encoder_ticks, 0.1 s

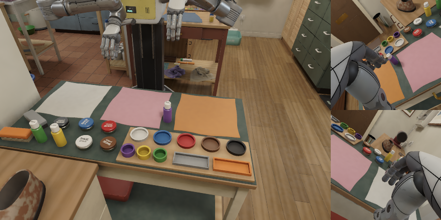R joints 75 38 -64 121 -150 100 -92, 582 -14 931, 31 0 -95, 95 -2 31, 59, tips 12 13 134, 25 87 136, 6 89 135, -11 90 131. L joints 55 61 -26 126 61 -102 59, 615 277 1071, 0 0 -100, -100 0 0, 104, tips 9 10 133, 25 -112 135, 7 -113 135, -11 -113 131. Torso joints 649. Base. Camera 1505 383 1376, -77 -12 -63, -15 99 0
2904,2475,1315,3422,338,3186,1003,59,12,13,134,25,87,136,6,89,135,-11,90,131,2669,2747,1753,3481,2741,890,2718,104,9,10,133,25,-112,135,7,-113,135,-11,-113,131,649,0,0,2048

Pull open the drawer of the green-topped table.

2975,2395,1193,3391,302,3197,1125,48,13,21,134,25,82,136,6,81,135,-11,79,131,2672,2747,1755,3480,2744,889,2717,104,9,10,133,25,-112,135,7,-113,135,-11,-113,131,647,0,0,2048
